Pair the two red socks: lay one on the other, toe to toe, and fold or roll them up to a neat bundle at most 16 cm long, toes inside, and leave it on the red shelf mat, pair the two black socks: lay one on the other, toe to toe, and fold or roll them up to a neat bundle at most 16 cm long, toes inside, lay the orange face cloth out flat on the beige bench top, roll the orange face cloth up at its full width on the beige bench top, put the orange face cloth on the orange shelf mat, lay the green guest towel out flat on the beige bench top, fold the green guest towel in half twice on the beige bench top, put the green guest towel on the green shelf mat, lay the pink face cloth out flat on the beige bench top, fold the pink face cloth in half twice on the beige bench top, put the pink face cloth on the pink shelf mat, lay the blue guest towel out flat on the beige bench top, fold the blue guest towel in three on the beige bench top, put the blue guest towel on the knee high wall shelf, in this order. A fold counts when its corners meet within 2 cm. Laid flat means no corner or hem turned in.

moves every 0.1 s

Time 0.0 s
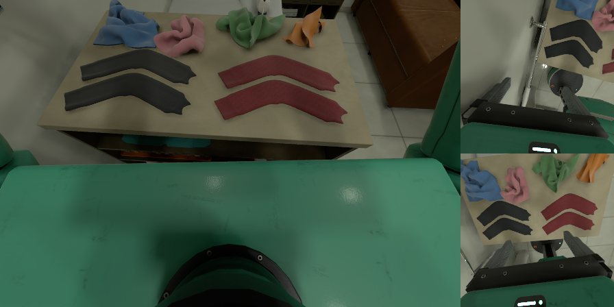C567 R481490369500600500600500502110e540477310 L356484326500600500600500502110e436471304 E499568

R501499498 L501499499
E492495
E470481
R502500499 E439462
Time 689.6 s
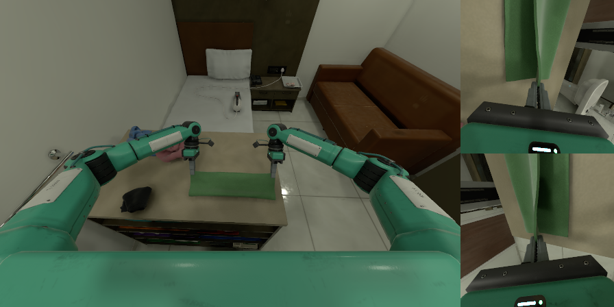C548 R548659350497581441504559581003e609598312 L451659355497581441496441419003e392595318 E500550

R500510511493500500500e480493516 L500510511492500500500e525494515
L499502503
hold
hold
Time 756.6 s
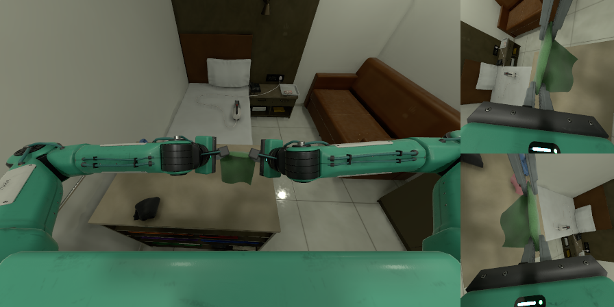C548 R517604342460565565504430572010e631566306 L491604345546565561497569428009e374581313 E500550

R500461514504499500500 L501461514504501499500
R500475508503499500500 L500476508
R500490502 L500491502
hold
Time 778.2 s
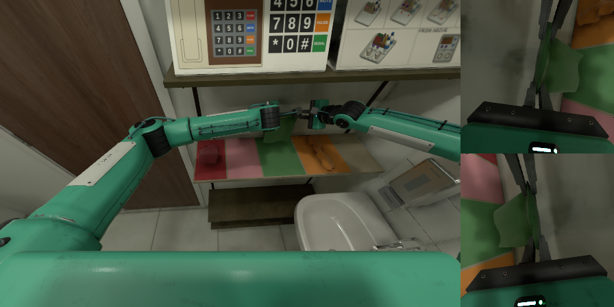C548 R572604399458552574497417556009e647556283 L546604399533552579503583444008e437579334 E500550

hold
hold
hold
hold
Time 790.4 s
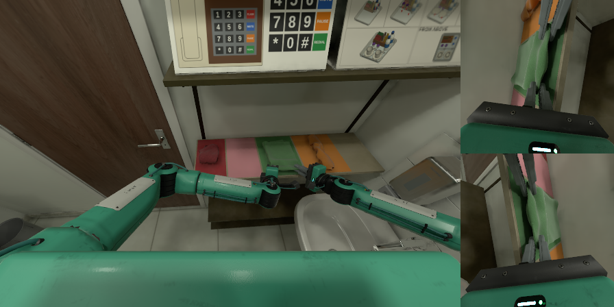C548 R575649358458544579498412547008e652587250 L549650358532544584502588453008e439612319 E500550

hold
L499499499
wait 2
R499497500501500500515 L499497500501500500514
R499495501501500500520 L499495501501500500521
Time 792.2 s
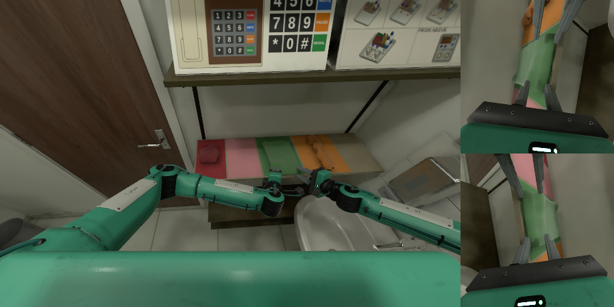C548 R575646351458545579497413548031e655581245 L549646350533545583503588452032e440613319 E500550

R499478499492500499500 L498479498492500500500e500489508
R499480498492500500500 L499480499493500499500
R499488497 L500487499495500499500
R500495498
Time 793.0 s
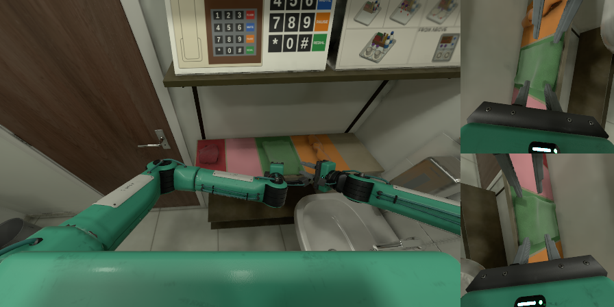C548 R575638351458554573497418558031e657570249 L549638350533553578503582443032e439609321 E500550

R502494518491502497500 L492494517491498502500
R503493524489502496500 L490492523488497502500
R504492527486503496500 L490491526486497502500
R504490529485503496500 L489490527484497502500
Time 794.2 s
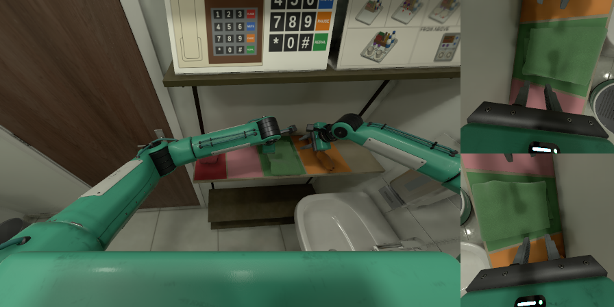C548 R581630377473586544495453588031e648573277 L540630375522586547505547412032e438596328 E500550

hold
hold
hold
R499499500 L499500500
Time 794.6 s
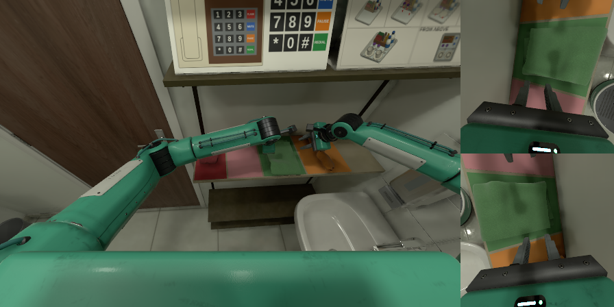C548 R581630378473586544495453588031e648573277 L540630375522586547505547412032e438596328 E500550

hold
L499499499
hold
hold
R493502504497498505507 L495497495
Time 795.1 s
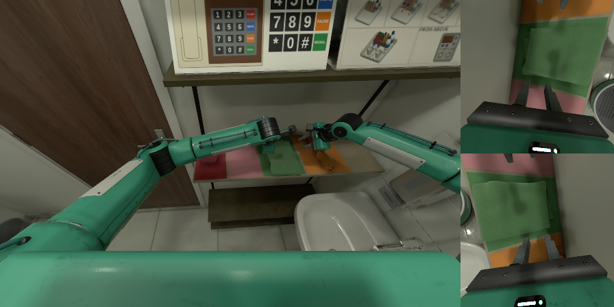C548 R581630378473586544495453588031e648573277 L540630375522585547505547412032e438596328 E500550

R488504510494496511513 L491496491
R486505513493495513500 L489497490
R487505513494495513507 L489497490
R487505512494495513500 L490496489
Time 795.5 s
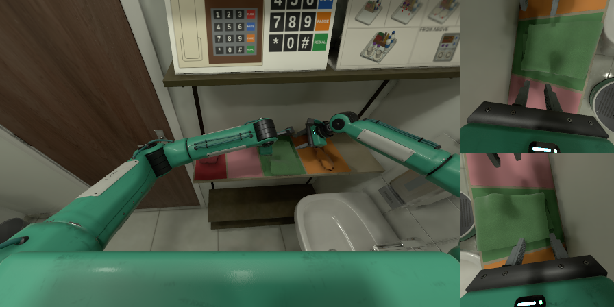C548 R576633383455583533496461592051e645577283 L537629371522585547505547412032e434597328 E500550

R488504512494495514506 L490496488
R487504512494495514500 L490496488
R487505512493495513506 L490496489
R487505513493495513500 L490496489
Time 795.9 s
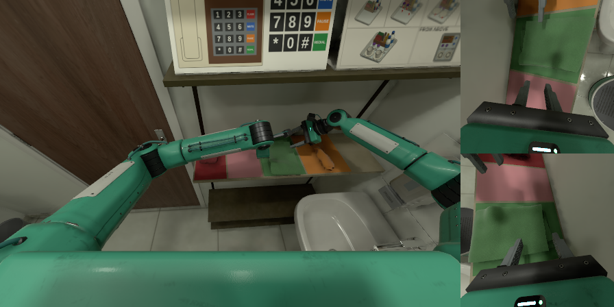C548 R571635389437575521496470595063e638583290 L533628367522585547505547412032e430598327 E500550

R487505513493495513507 L489497489
R487506512493495513500 L490497489
R488504511494496512500 L491496489
R492502506497498508500 L494497492
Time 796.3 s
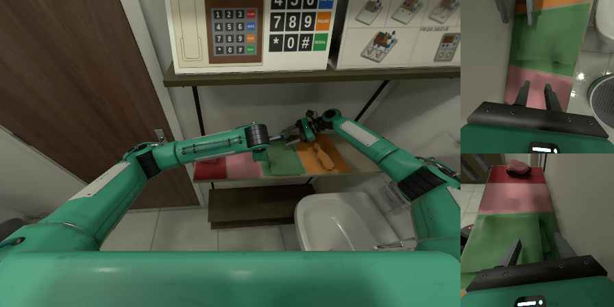C548 R566638395422562509494479598070e628591299 L529627363522585547505547412032e426598327 E500550

R496500501
hold
hold
hold
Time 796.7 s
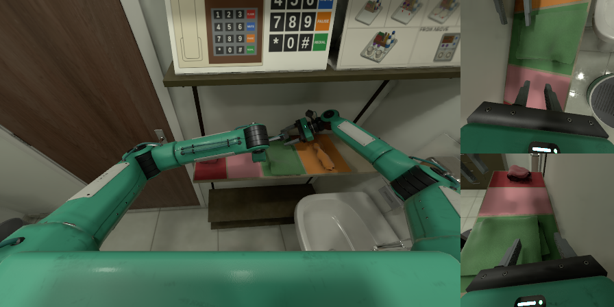C548 R565638396420560508494479598070e627592300 L529627362522585547505547412032e426598327 E500550

hold
hold
R499498498 L499498498
hold
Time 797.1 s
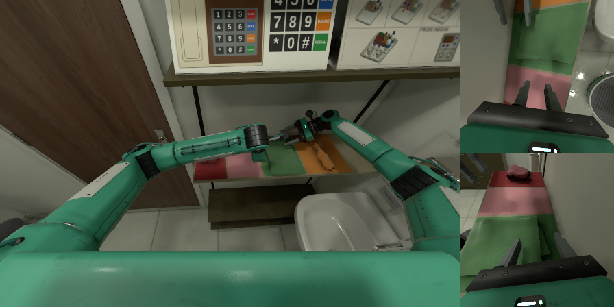C548 R565638395421560508494479598070e627592300 L529627362522585547505547412032e426598327 E500550

hold
L499499499
hold
R506495495501501496495e506492498 L502500497502500500509
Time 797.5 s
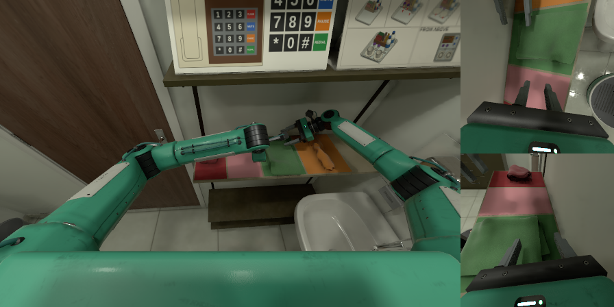C548 R565638395421561508494479598070e627591300 L529627362522585547505548412032e426598327 E500550

R518490488503502491500e519483487 L507502494506501499500
R528485482505504487490 L511504491509502498511
R531484480506504485500 L511504490510502498500
R531484482506504485495 L510504491510502498508
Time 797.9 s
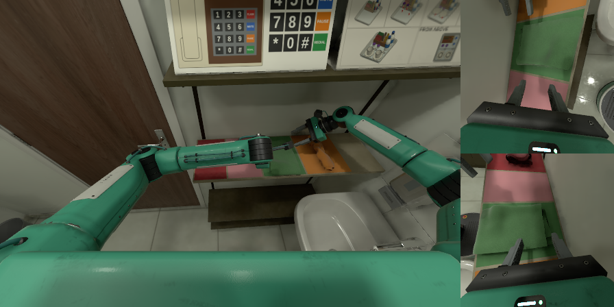C548 R578633388435574517495473596055e638583291 L534628359525578557504558419056e428601326 E500550

R529485483505504485500 L510505492510502497500
R529485484505504485495 L510506492510502497508
R530485483505504485500 L511505491510502498500
R526487482503507490500 L512505491509502498500
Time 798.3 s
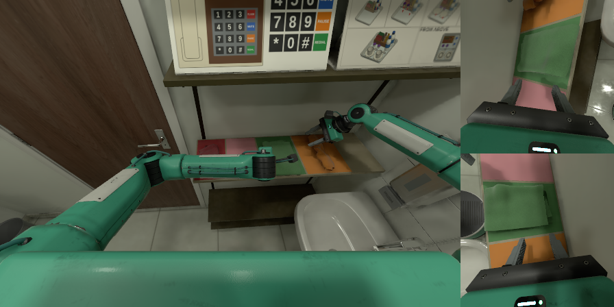C548 R591627382454584527495467594050e647574280 L539631356529568567504569428064e430604324 E500550

R517492480499511497500 L512507493506501499500
R510497479496514502500 L511509496503501500500
R507498480495515504500 L511509498502501500500e511501499
R506498480495515504500 L511509498503500499500
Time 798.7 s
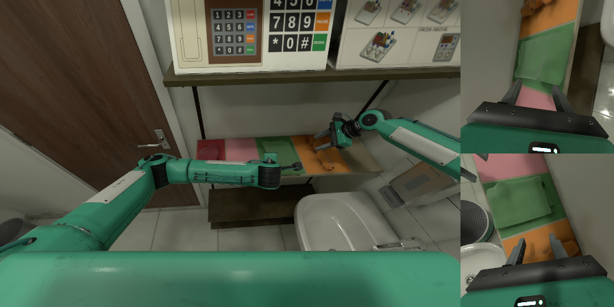C548 R595626374458585532513471595050e652570270 L543635355531565570504573431064e434606323 E500550

R506498479495515504500 L511508497503500499500
R507498478495515504500 L512508496503501500500
R507497479495516504500 L512508496503501500500
R507497479495516504500 L512509496
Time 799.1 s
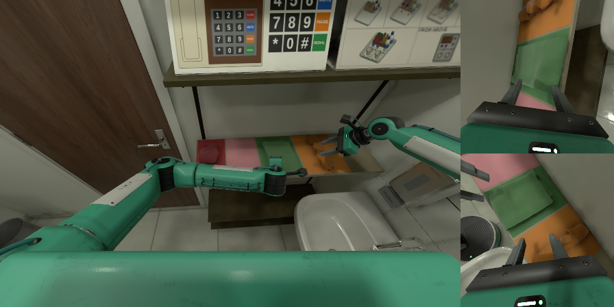C548 R599625365461585536540481590050e655566261 L550640354531561573503576435064e439608322 E500550

R507497479495515503500 L511508497502500499500
R507497480495515503500 L511508497503500500500
R507497480495515504500 L512509497503501500500
R507498480495515504500 L512509496503501499500
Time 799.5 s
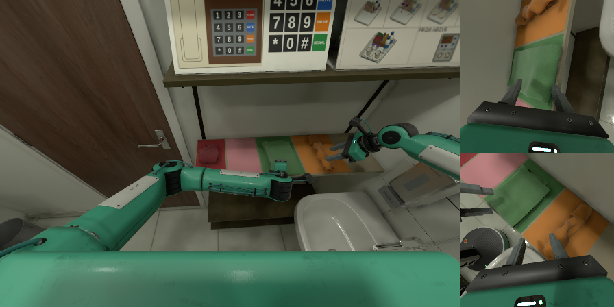C548 R602625357464585538558489581050e657561252 L555643353532558575503578437064e444610320 E500550

R508498480495515504500 L511508496503501499500
R508498479495515504500 L511508496503500500500
R507497479495515504500 L511508497503500500500
R505497483496512503500 L509510498e511501497
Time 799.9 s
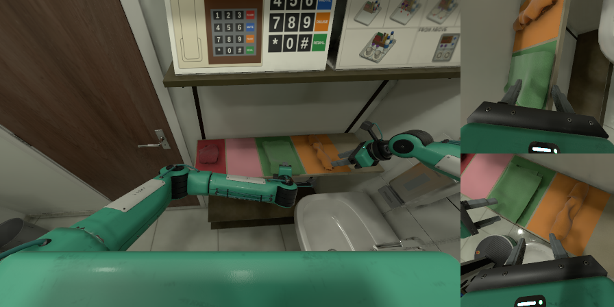C548 R606624348468586539577499564050e658556243 L561648352533555577503581441064e449612318 E500550

L503513499502501500500
L499514501503500500500
L498515502
R499499499 L499513502502500500500
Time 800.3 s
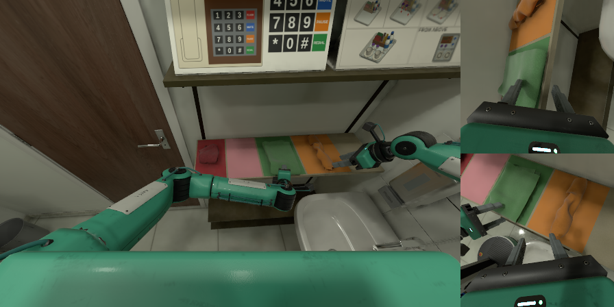C548 R607624347469587539578500562050e658555241 L561655353532552579503583444064e451614316 E500550

L499509502
L499505501
L499504501
L498504499
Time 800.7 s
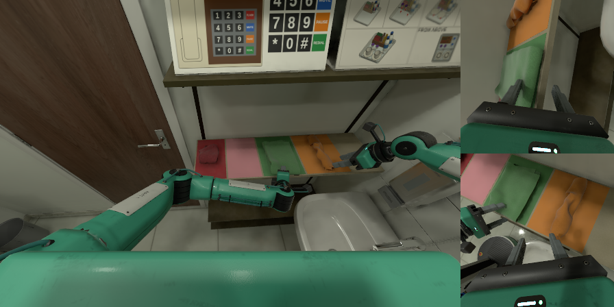C548 R607624347469587539578500562050e658555242 L561657354532551579503583445065e451615315 E500550

L499502495
L499500493
L500500491
L499500490
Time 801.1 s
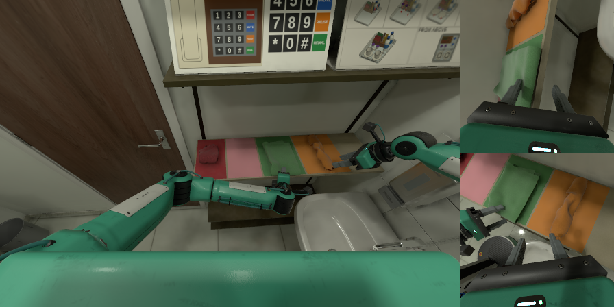C548 R607624347469587539578500562050e658555241 L561658351532551579503583445065e451616314 E500550

L499500490
L499500491
L500500491
L500500492
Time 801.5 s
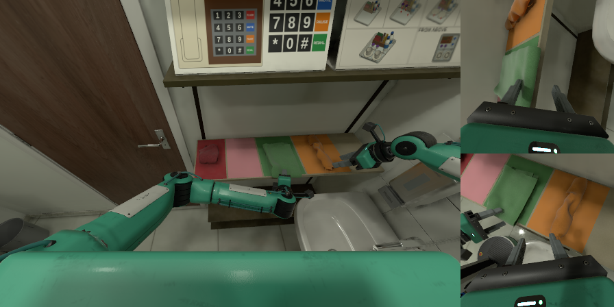C548 R607624347469587539578500562050e658555241 L561658348532551580503583445065e451617313 E500550

hold
hold
hold
L499490499e501493505
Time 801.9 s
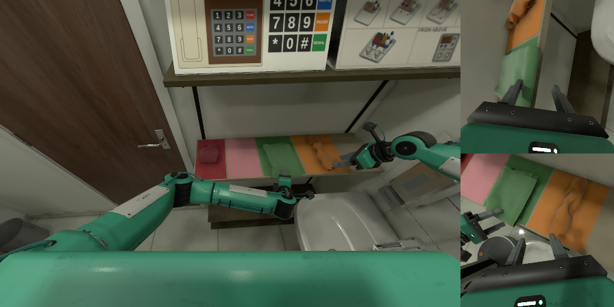C548 R607624347469587539578500562050e658555241 L561657348532551579503583445065e451618313 E500550

L499482500499500500503
L499485503
L499492506500500500494
L499495507
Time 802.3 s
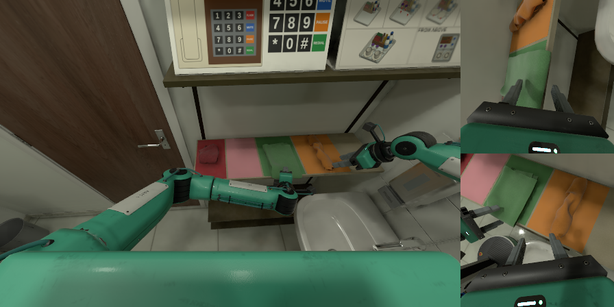C548 R607624347469587539578500562050e658555242 L561652350532552579503583444062e451615315 E500550

L498496506500500500491
L498496502
L499495498500500500491
L500495496
